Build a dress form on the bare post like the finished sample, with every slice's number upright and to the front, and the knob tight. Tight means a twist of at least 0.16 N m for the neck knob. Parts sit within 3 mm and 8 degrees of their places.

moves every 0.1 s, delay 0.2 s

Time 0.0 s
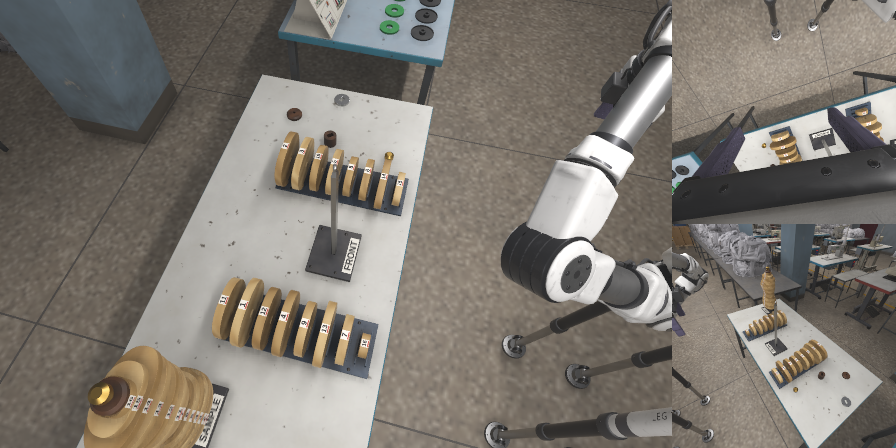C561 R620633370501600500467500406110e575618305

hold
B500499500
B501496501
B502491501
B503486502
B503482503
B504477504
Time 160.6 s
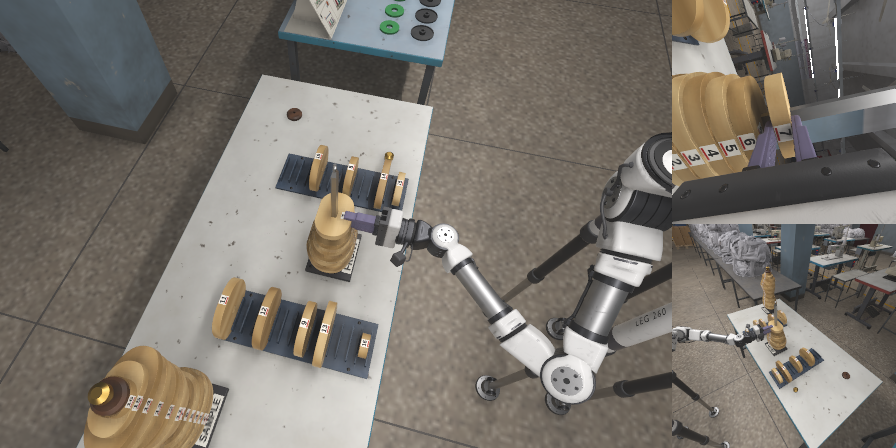C561 R509705369403500523500400499020e620703282

hold
hold
hold
hold
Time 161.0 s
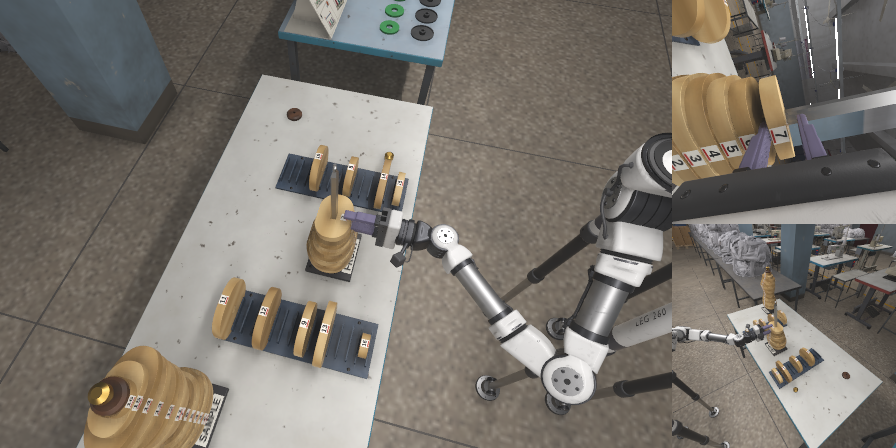C561 R509705369403500523500400500027e620703282

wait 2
R503499500
R507498500
R510498499
R512498498
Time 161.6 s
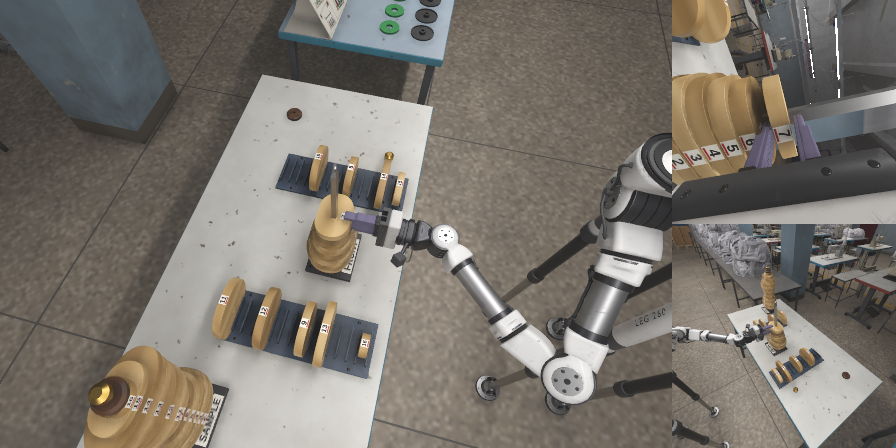C561 R509705369403500523500400500026e620703282

R513498498
R513498497
R513498498
R511499498500500500510
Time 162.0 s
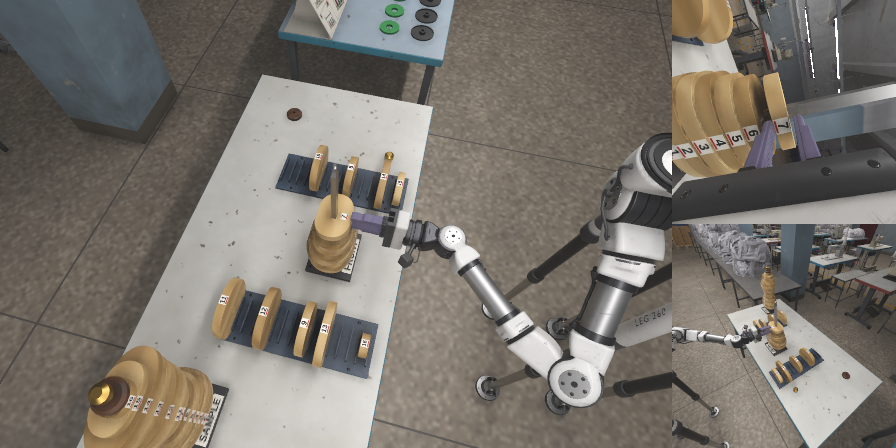C561 R514705368403500523499400500026e623703281

R511501503499500498500
R511502509498501496500
R512503519497502492500
R513505528496503489500
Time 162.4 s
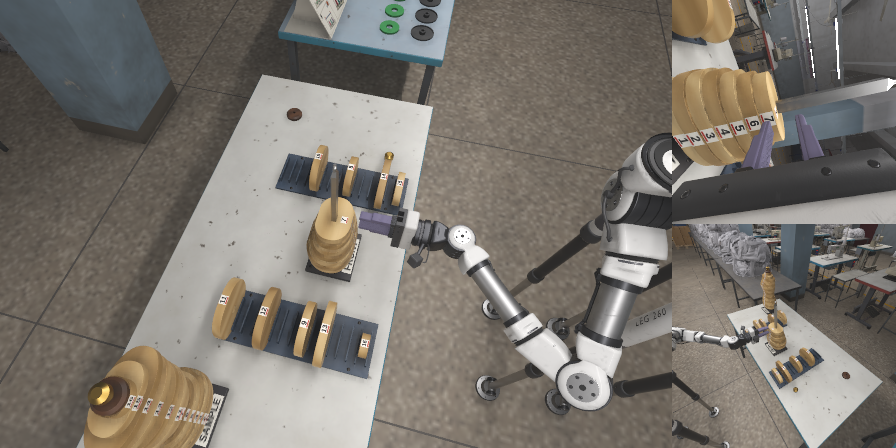C561 R519704368403502523498400500035e627702280

R515506538495504486500
R516507542494505484500
R517508545494505483500e447488520
R517508545493505482500e447490526
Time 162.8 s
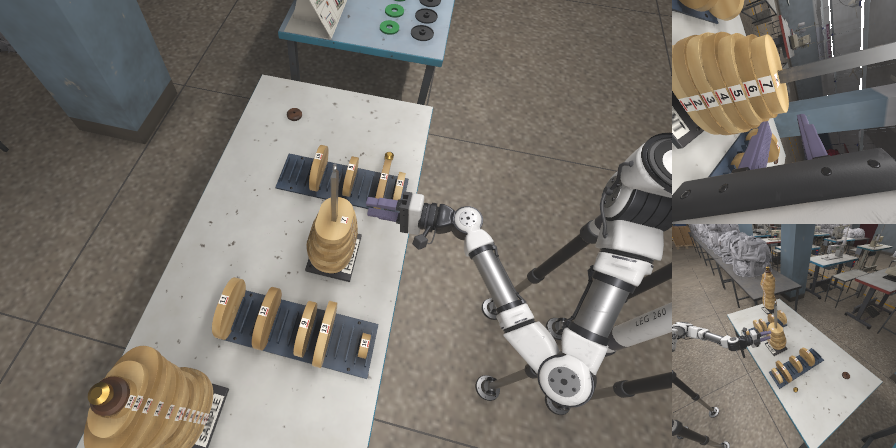C561 R524706381406519527482402506035e616698280

R516508544493505482500e450494533
R514507543493504482500e453496537
R511508539494503482500
R507508536494502482500
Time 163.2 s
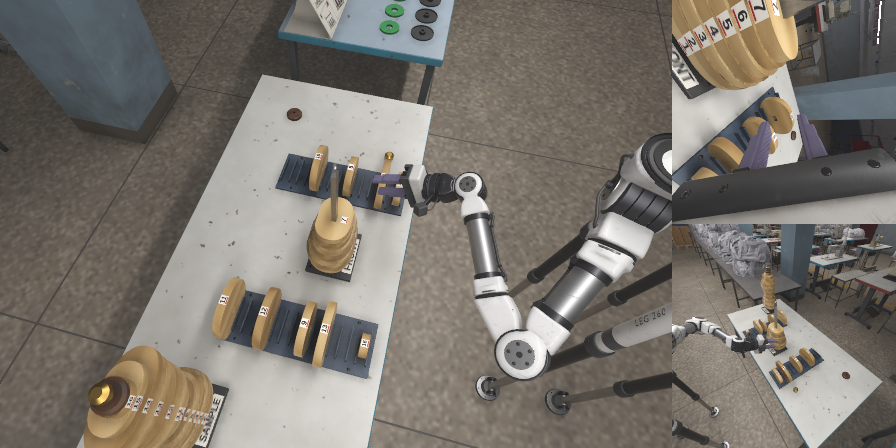C561 R530709399415543530460410517035e596694290

R504509532494502482500
R502509530494501482500
R498509526494500482500
R495509523494499482500
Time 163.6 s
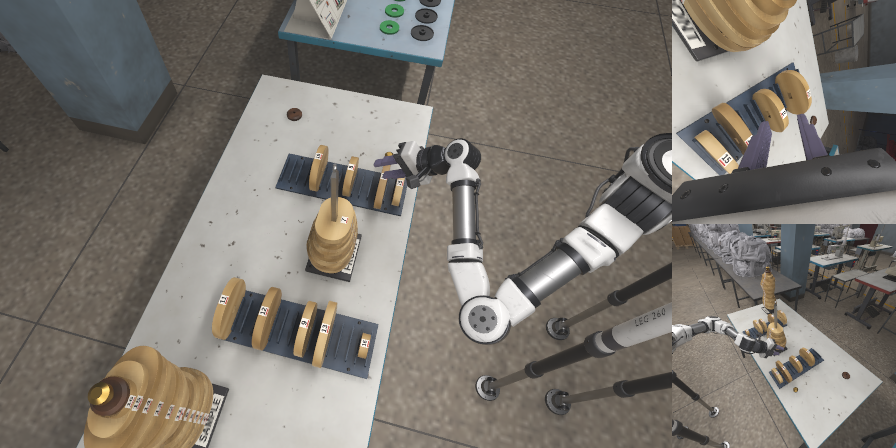C561 R532713413430566528439424525035e580693306

R491509519494498482500
R488508516494497482500
R485508513493496482500
R484508511493496483500
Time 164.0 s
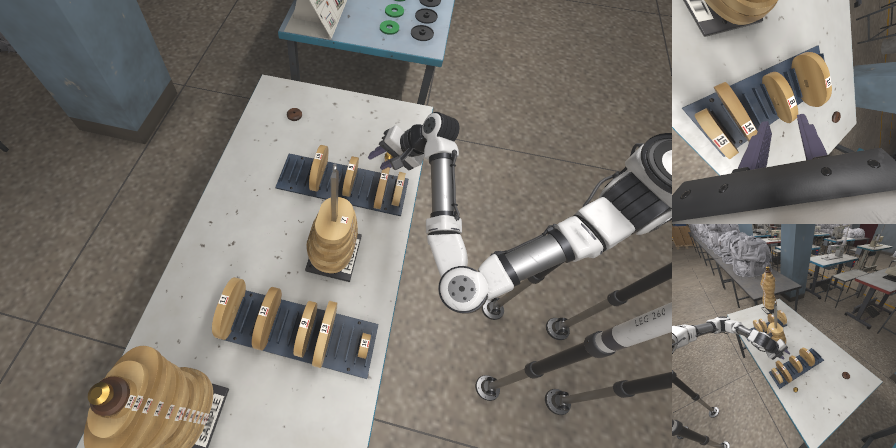C561 R530717422449583521422445529035e570690320

R483508510494496483500
R482507509494496483500
R482507509494495483500
R484508508494496484500
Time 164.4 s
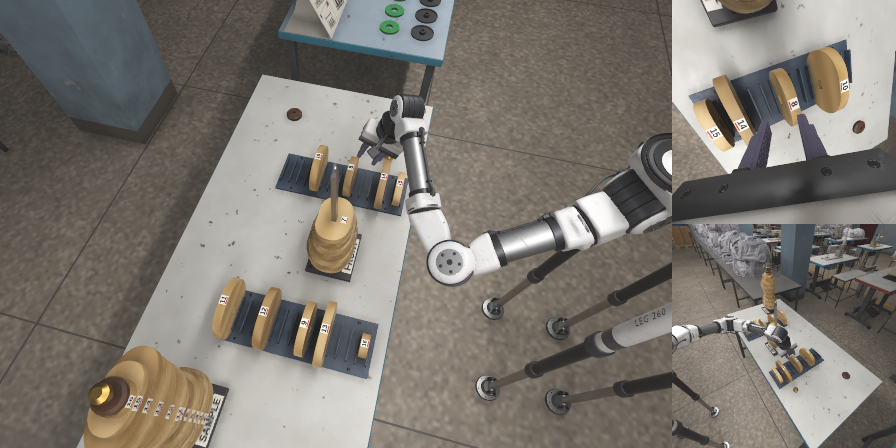C561 R523720426470595511409468528035e564686333

R487509507495497486500
R489510505496497489500
R491516504497498492500
R492520503498499494500e499498514
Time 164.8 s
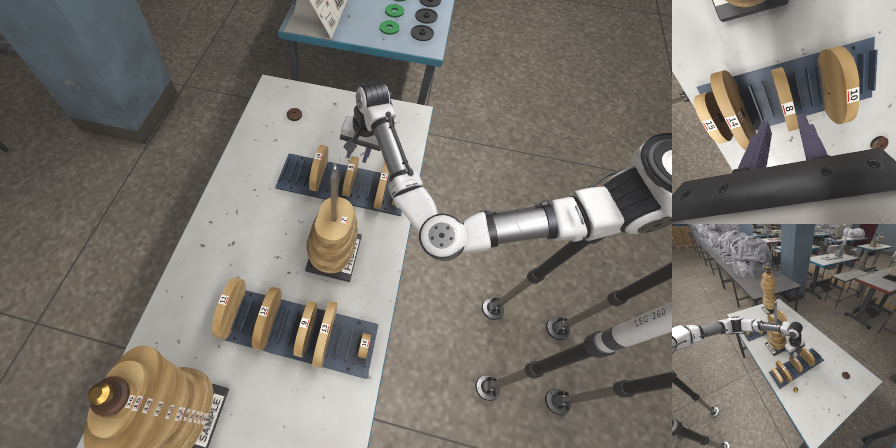C561 R517724429491600503403491525035e560682345

R494519501499499496500
R496513500499499498500
R499507499
R500503500
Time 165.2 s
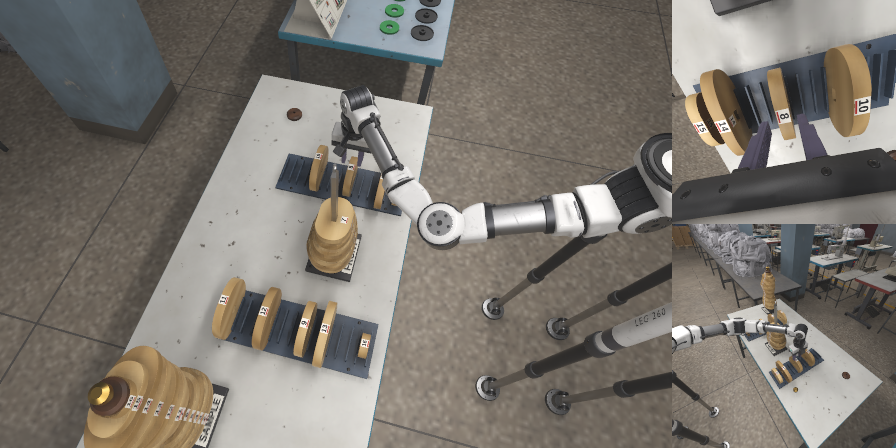C561 R514731430500600500403500523035e560681352

hold
hold
hold
R501503500
R501506500
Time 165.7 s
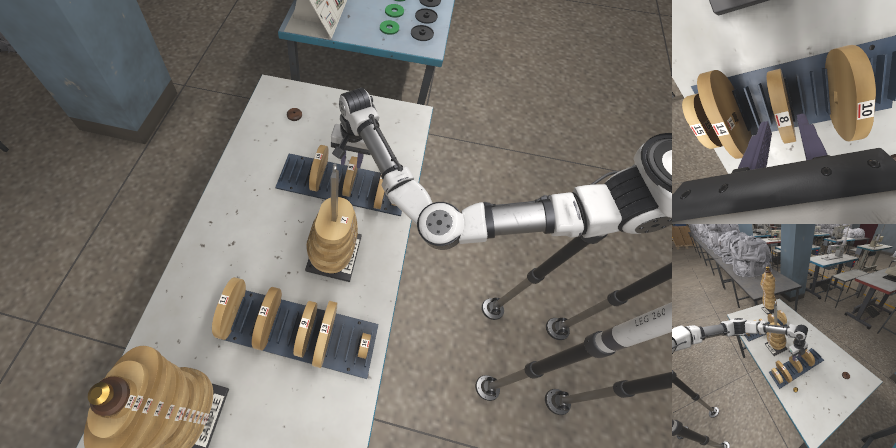C561 R514732430500600500403500522035e560682352

R501510500
R500513500
R500514500
R500513500
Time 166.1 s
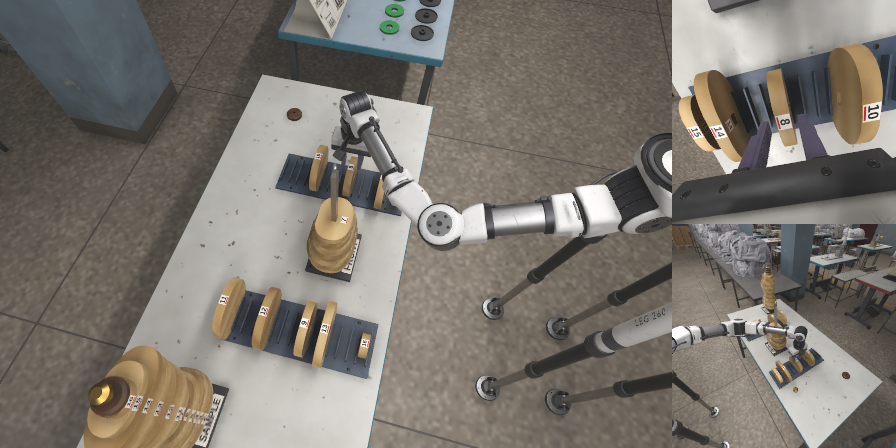C561 R515734430500600500403500522035e561683352

R501510500
R501508500
R500505500
hold
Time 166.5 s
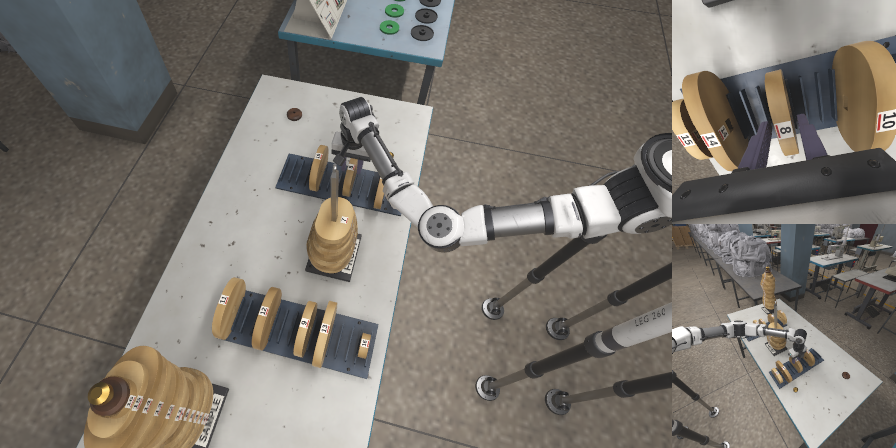C561 R515739430500600500403500522035e561685352

hold
R500499500500500500465
hold
hold
hold
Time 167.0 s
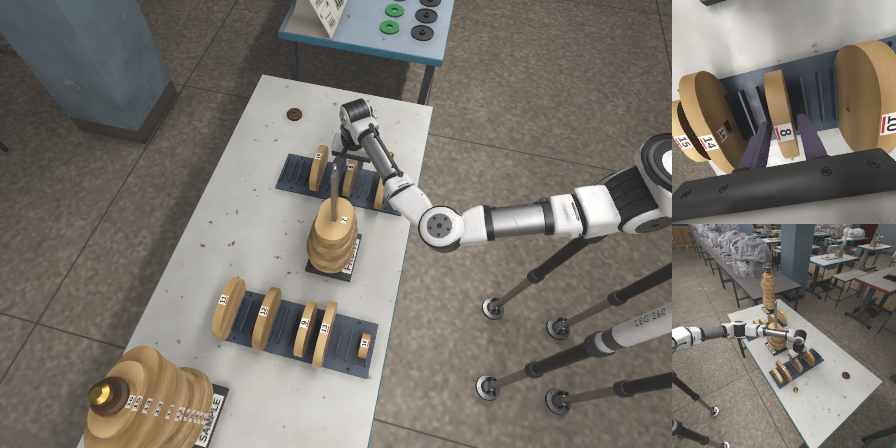C561 R515740430500600500403500522035e562686352

hold
hold
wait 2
R500496501
R500490501
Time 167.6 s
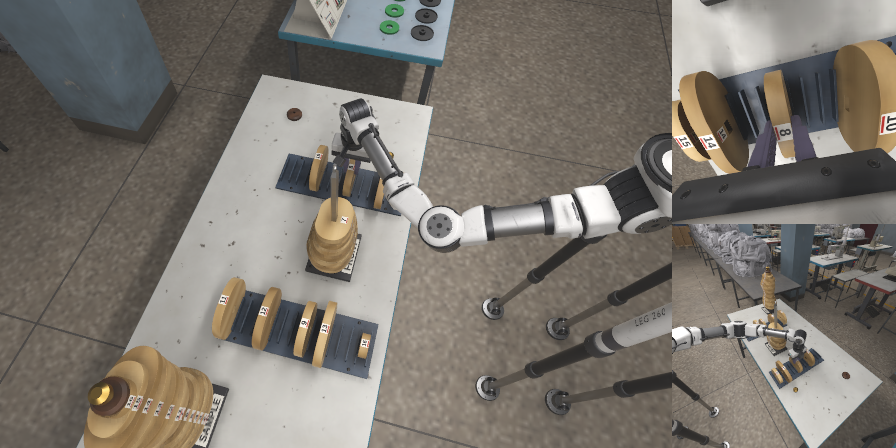C561 R515740430500600500403500522020e562686352

R500479500
R500470500
R500463499
R501460498e493480497
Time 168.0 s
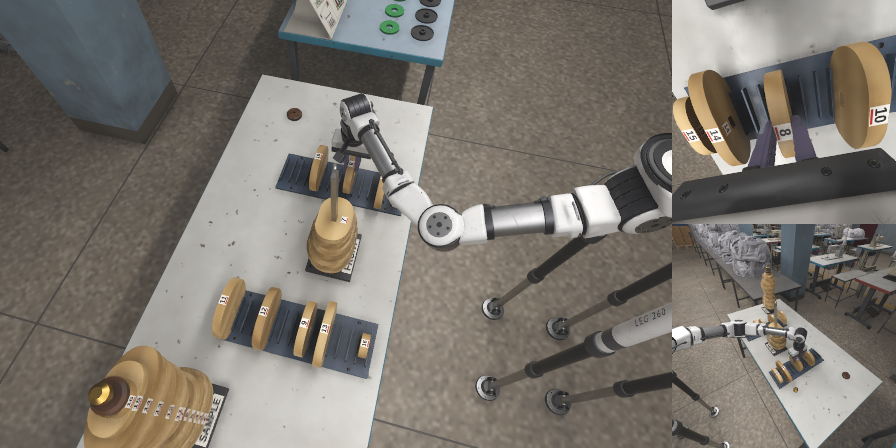C561 R515737430500600500403500522020e561684352

R501459498501501502500
R500460498502502506500
R500463497504502510500
R500466496505503514500
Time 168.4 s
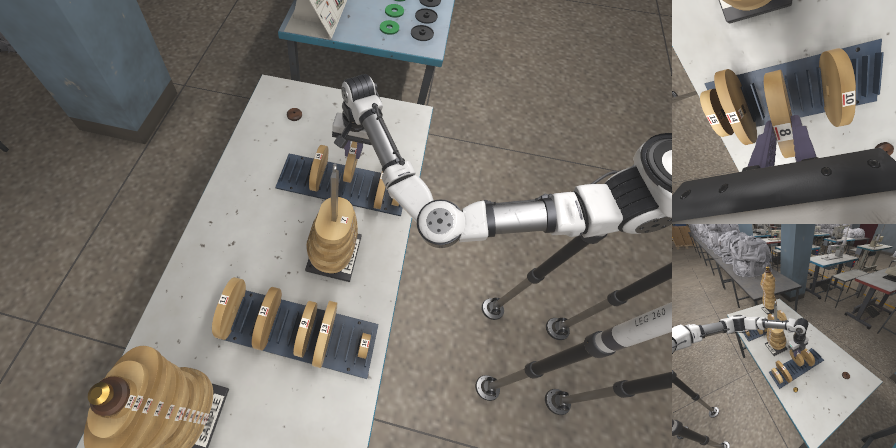C561 R515719429498600501403498523020e559677351

R500468495506503516500
R501470496506504517500
R501472497506503518500e501494476
R501472497506504518500
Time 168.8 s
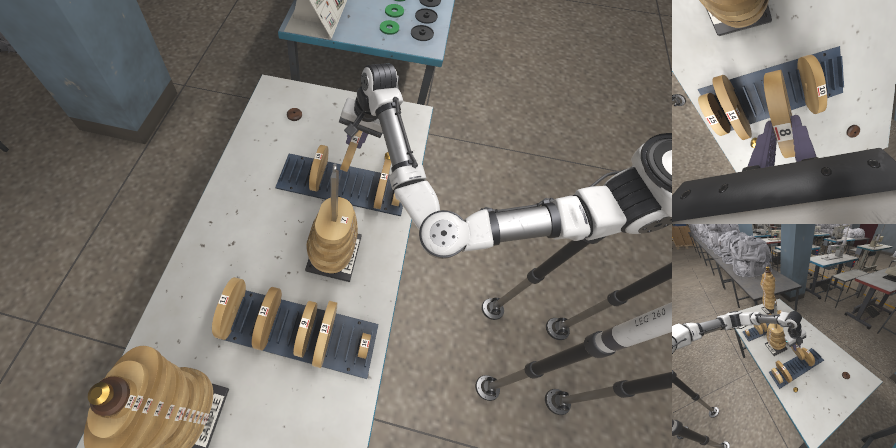C561 R515705428478597508406477526020e558675343

R501472496506503518500
R501472494506503517500
R501472492507503517500
R501470490507503517500
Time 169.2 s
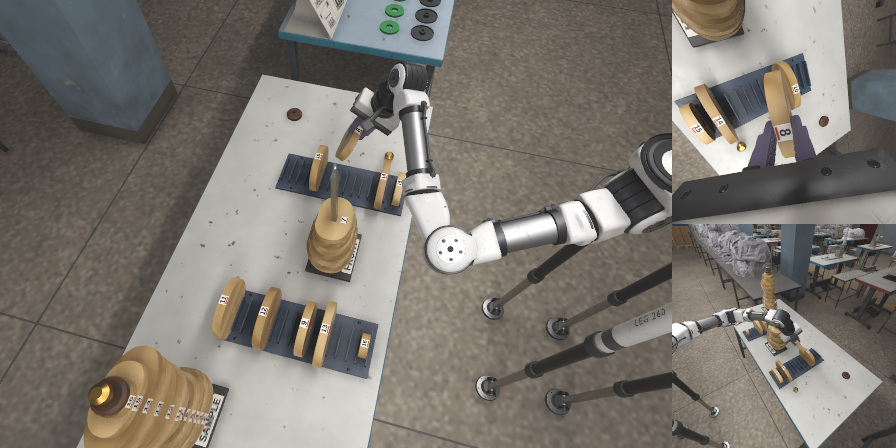C561 R515694426455588517417452528020e559673334

R501470489507503518500
R500470488506503518500
R499470485506502518500e509498473
R499468482507501518500
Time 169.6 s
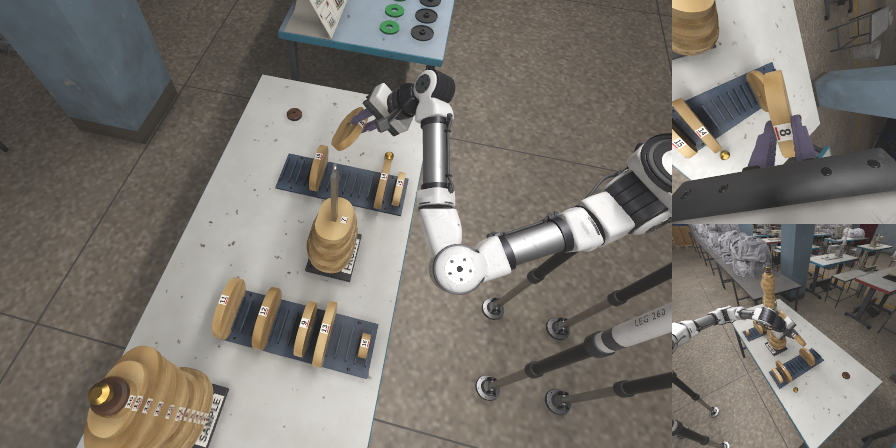C561 R516682422436572526432431525020e562673324

R499467479508501518500
R499467477508501517500
R498468474507501517500
R498468472507500517500
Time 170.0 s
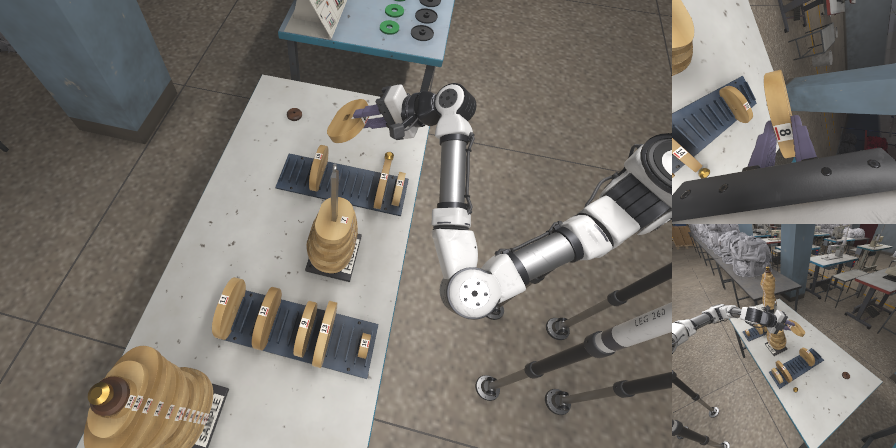C561 R516671416422554532450416520020e566673313

R498467470508500518500
R498466468508500518500
R497470465508499517500e530516470
R497474463507498515500
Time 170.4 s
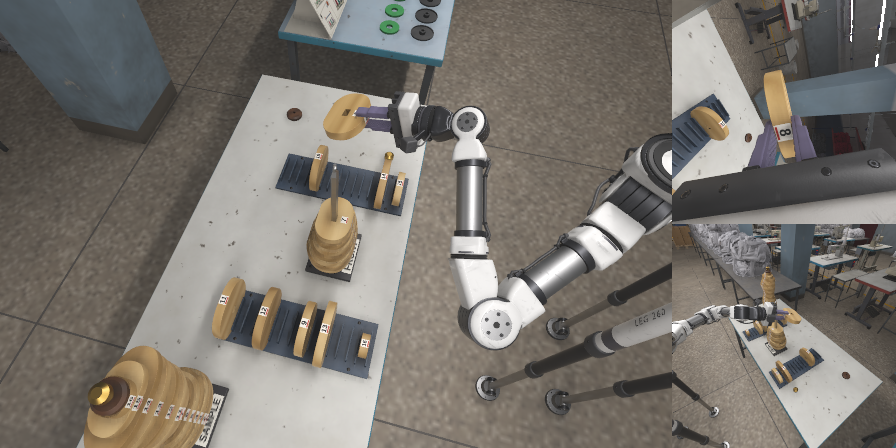C561 R515656403411527537475404510020e575677301

R496483463505496513500
R495490463504495510500
R492499464503494506500
R491504465502493503500
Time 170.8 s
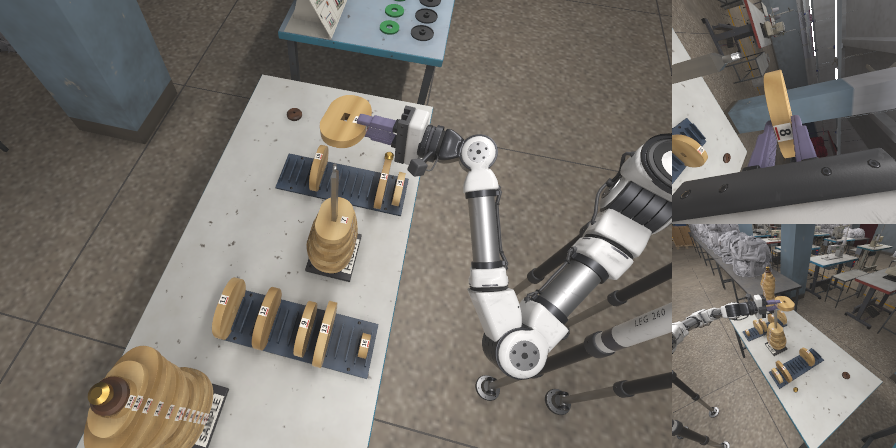C561 R514647389407506535494400502020e587684291

R490507467501493502500
R490507470500493502500
R492506476500494501500
R495504484500496501500e509501496
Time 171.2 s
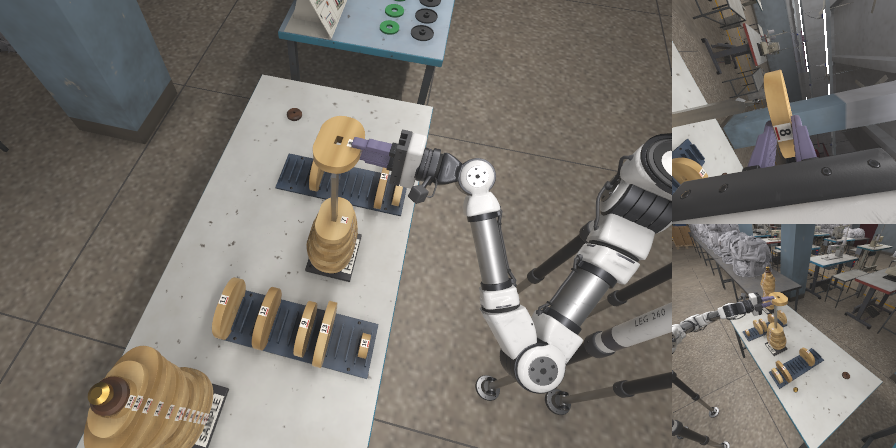C561 R511648375404501527499400499020e597691286

Re505499497
hold
hold
R501503500
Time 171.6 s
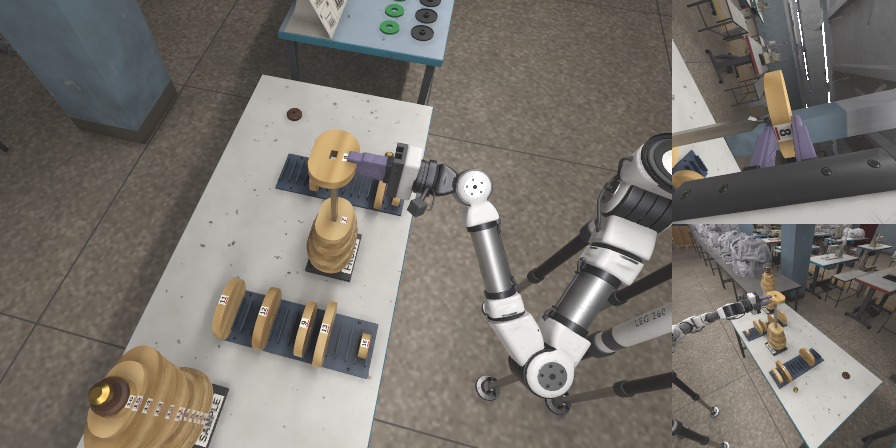C561 R509649369403500522500400500020e602693284

R503507500500500499500
R503510500
R502512501
R501513501
R501513500
